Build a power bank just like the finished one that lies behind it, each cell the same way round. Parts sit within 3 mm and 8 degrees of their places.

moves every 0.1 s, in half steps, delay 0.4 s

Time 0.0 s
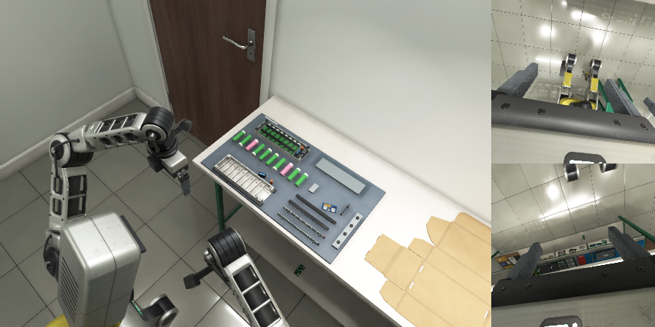C554 R492716313501600501430500572110e524695258 L452699377500600500570500428110e389678385

hold
B500500505
B500500518
B500500535
R499500502 B500500550
L497500500 B500500561
R499500501 L497500500 B500500566
B500500565
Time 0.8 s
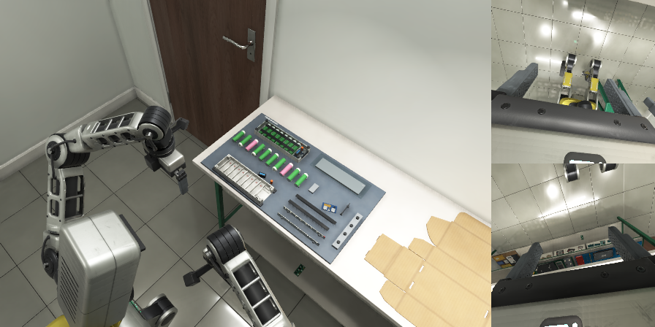C554 R490716317500600501427500568110e526695264 L447699379500600500573500432110e383678384

B500500558
B500500548
B500500533
R502500499 B500500515
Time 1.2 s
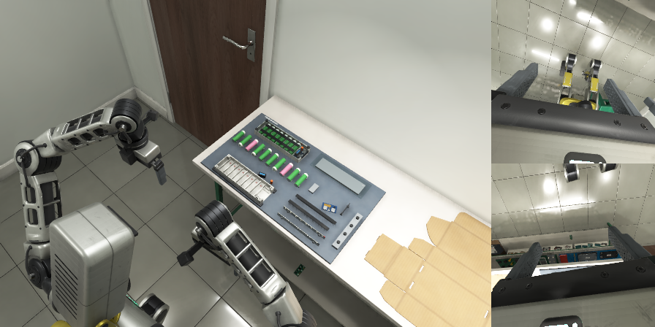C554 R482716331500600501415500553110e527695286 L428699384500600500585500447110e365678377

L503500501 B505500503
B514500499
B527500500
B539500500
